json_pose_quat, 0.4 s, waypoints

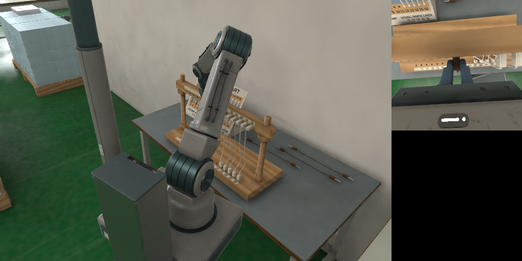R 578 249 336, 33 -8 -94, -24 -97 0, 13. Base. Camera -416 -369 977, 67 49 -55, 59 -81 0
{"arm": {"position": [0.578, 0.249, 0.336], "rotation": [0.022, 0.978, -0.120, 0.172], "gripper": 0.013}, "base": [0.000, 0.000, 0.000]}

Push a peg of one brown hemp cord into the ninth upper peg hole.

{"arm": {"position": [0.576, 0.250, 0.334], "rotation": [0.021, 0.977, -0.120, 0.173], "gripper": 0.000}, "base": [0.000, 0.000, -0.001]}
